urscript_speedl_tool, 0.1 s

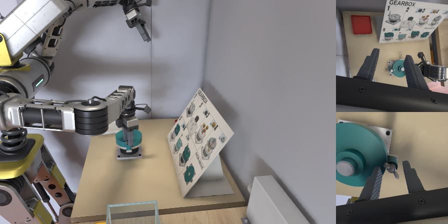R -151 552 861, 0 100 0, 52 0 -85, 38. L -92 181 1137, 50 81 -30, -19 -24 -95, 45. Base. Camera 655, 1 43 90, 100 -3 0

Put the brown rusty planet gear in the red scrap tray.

speedl(in_tool([0.004, 0.001, -0.082, -0.01, 0.04, 0.12]), a=5) # right
rq_move(167) # right
speedl(in_tool([0.000, 0.000, 0.000, 0.00, 0.00, 0.00]), a=5) # left
rq_move(151) # left
set_base([0.000, 0.000, 0.00])
